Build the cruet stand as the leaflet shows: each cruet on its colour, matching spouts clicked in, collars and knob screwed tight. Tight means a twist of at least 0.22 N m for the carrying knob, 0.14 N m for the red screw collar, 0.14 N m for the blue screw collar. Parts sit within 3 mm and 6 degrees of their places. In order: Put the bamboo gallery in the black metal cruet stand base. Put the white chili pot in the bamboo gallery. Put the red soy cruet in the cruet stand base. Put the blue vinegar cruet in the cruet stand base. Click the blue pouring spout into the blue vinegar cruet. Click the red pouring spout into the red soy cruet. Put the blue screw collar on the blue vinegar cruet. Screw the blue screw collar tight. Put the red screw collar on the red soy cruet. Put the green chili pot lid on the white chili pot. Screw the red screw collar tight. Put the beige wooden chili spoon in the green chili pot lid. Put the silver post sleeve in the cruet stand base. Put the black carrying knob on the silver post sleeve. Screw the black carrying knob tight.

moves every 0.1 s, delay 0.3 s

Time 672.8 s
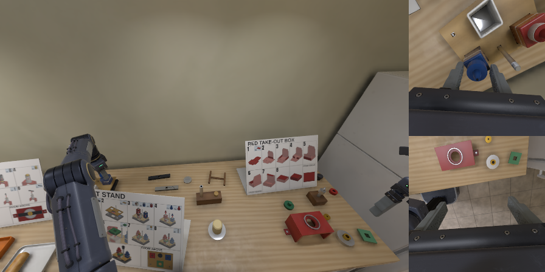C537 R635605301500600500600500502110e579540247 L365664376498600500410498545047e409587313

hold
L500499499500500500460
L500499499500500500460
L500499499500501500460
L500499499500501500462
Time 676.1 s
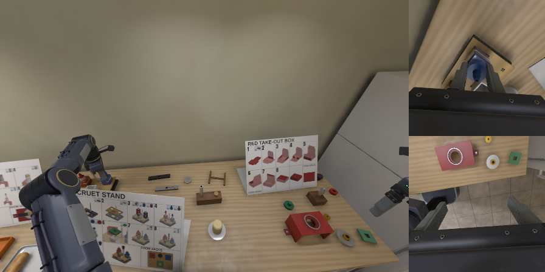C537 R635605301500600500600500502110e579540247 L366664376500600500552500414032e399589307

L502499499500516500500
hold
hold
L501499499500501500515
L501499499500501500514
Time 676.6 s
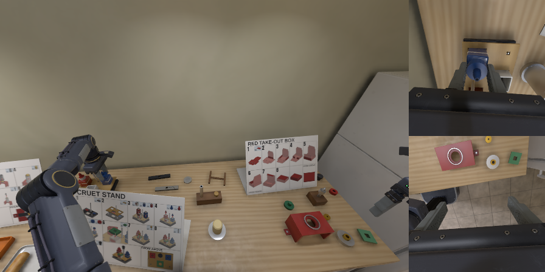C537 R636605301500600500600500502110e579540247 L365664376499600500504500400035e399590306

hold
hold
hold
hold
R499500500 L500498499
R490504504500499500500 L500489498
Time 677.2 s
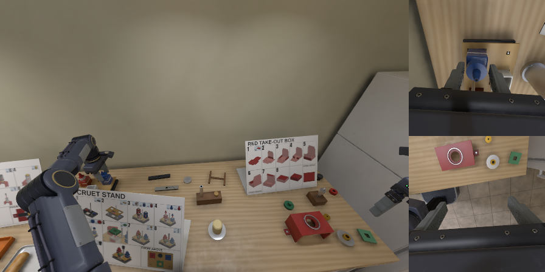C537 R635605301500600500600500502110e579540247 L366664376499600499503499400048e399590306

R480509509500497500500 L501477498500499500500
R469514515500496500500 L505463497500491500500
R459518520500495500500 L511457494500482500500
R454520522500494500500 L526466488500477500500
R454520523501494500500 L540481480500474499500
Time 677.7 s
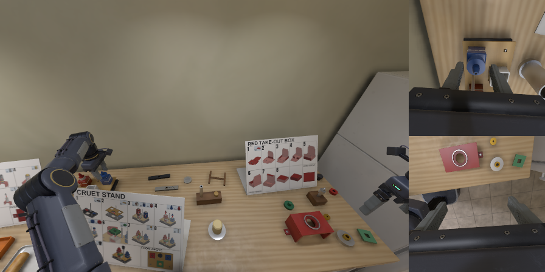C537 R630608305500600500600500505110e578540246 L366658376499600499505499400048e399588306

R456520523501494500500 L546490477500474499500
R454521523500494501500 L548494475500474500500
R456521522500494501500 L548497476500475500500
R454522523500494501500 L549498476500475499500
R455521523501494500500 L548497476500475499500
